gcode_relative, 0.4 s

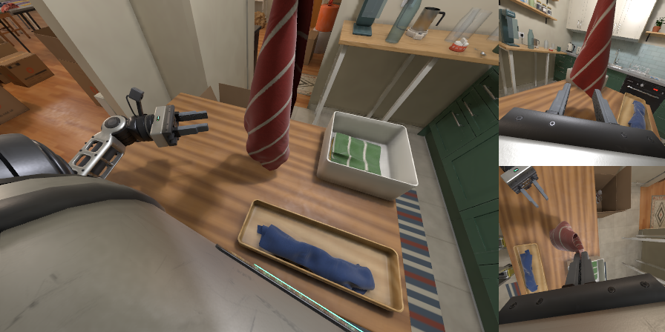R 462 137 1325, 26 23 -94, 92 23 31, 2. L 361 317 1045, 63 -77 0, -77 -63 0, 42. Base. Head 29 54. Camera 104 35 1339, 51 28 -81, 48 -88 0

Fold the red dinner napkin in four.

T1 G91 G1 X-0.5 Y-0.4 Z-0.3 A-1.2 B-5.1 C8.9 S0.0
